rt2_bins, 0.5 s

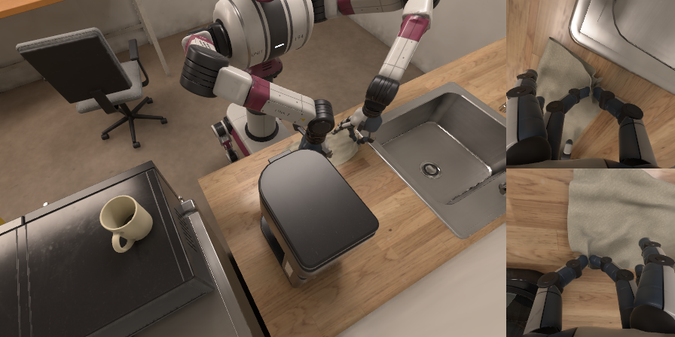R 543 -85 962, 0 1 -100, -17 99 1, 0, tips 0 -12 145, 23 78 145, 0 5 146, -23 80 145. L 539 131 951, -1 -1 -100, 93 37 -1, 0, tips 0 12 144, 23 -84 143, 0 -5 145, -23 -82 143. Camera 886 -437 1723, -47 20 -86, 46 88 -5

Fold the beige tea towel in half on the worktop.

0 128 128 147 128 128 128 255 128 128 128 128 128 128 128 128 128 128 128 128 128 127 152 128 128 128 255 128 128 128 128 130 129 128 128 128 128 129 128
